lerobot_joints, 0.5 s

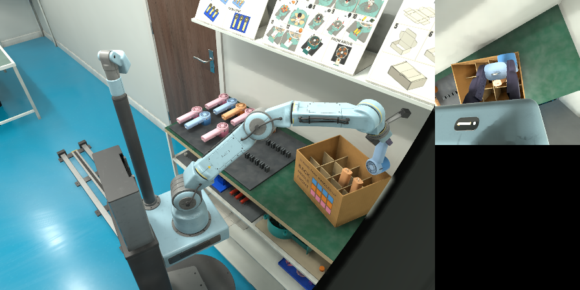R joints 18 41 -36 50 30 75 113, 695 -331 345, 66 -5 -75, -8 -100 0, 35. Torso joints 449. Base. Camera -178 -881 1085, 32 71 -63, 89 -46 -7
{"j1.pos": 17.5, "j2.pos": 41.0, "j3.pos": -36.1, "j4.pos": 49.6, "j5.pos": 29.8, "j6.pos": 75.2, "j7.pos": 113.5, "grip.pos": 49, "t1.pos": 448.5, "forward.pos": 0.0, "left.pos": 0.0, "turn_left.pos": 0.0}

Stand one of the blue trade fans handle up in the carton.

{"j1.pos": 16.3, "j2.pos": 41.8, "j3.pos": -33.5, "j4.pos": 61.2, "j5.pos": 35.9, "j6.pos": 64.0, "j7.pos": 109.4, "grip.pos": 1, "t1.pos": 448.5, "forward.pos": 0.0, "left.pos": 0.0, "turn_left.pos": 0.0}
